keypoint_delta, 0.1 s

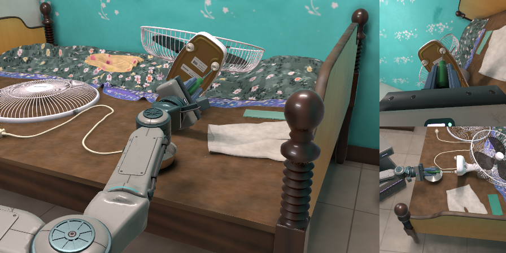R 6 299 964, 39 -12 92, 45 89 -8, 20. Camera 1007, -1 39 92, 100 2 0

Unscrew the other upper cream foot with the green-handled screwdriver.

R502500504509518499491482502
